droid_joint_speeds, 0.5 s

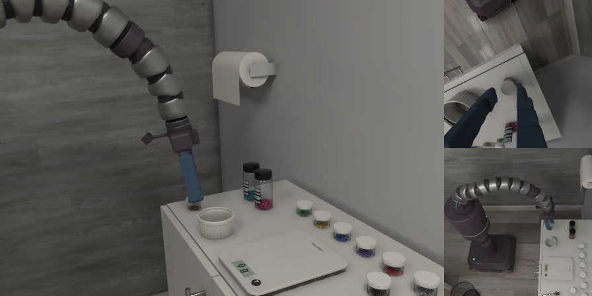R joints 10 23 -10 15 2 13 25, 698 -4 43, 15 -7 -99, 29 96 -3, 53. Torso joints 280. Camera 367 -1017 459, 37 89 -27, 92 -39 -5

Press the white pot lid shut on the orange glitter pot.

[0.01, 0.02, 0.07, -0.08, 0.08, 0.14, -0.15, 0.54, 0.000]
